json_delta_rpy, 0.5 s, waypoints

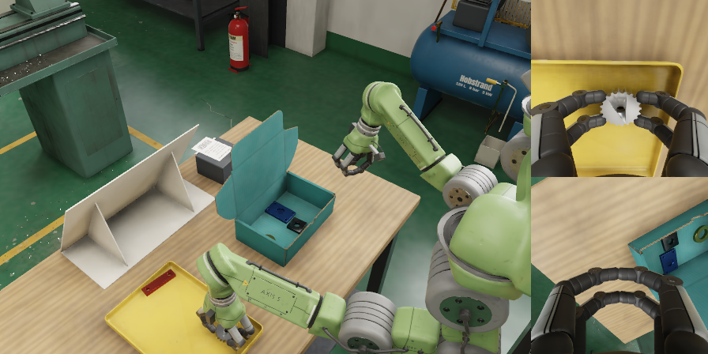R 500 -219 132, 17 14 -97, 39 90 20, 0, tips 19 -6 129, 18 4 130, -18 5 130, -18 -5 131. L 487 325 7, -1 0 -100, -100 1 1, 36, tips 19 28 130, 18 -25 130, -18 -25 130, -18 28 130. Base. Camera 67 713 1018, 46 -58 -67, -78 -62 0

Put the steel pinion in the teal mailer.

{"right": {"position": {"x": -0.5, "y": -0.3, "z": 0.2}, "thumb": {"thumb_x": -0.2, "thumb_y": 13.8, "thumb_z": -9.8}, "index": {"index_x": 0.0, "index_y": -21.5, "index_z": -15.9}, "middle": {"middle_x": 0.0, "middle_y": -22.5, "middle_z": -17.7}, "ring": {"ring_x": 0.0, "ring_y": 23.0, "ring_z": -17.1}}, "left": {"position": {"x": 17.8, "y": -35.9, "z": 89.7}, "rotation": {"roll": 0.1, "pitch": -1.5, "yaw": 0.6}, "grip": 0.17, "thumb": {"thumb_x": 0.1, "thumb_y": -8.1, "thumb_z": -2.6}, "index": {"index_x": 0.0, "index_y": 12.1, "index_z": -4.8}, "middle": {"middle_x": 0.0, "middle_y": 11.6, "middle_z": -4.9}, "ring": {"ring_x": 0.0, "ring_y": -12.4, "ring_z": -4.8}}, "base": {"forward": 0.1, "left": 0.1, "turn_left": 0.0}}
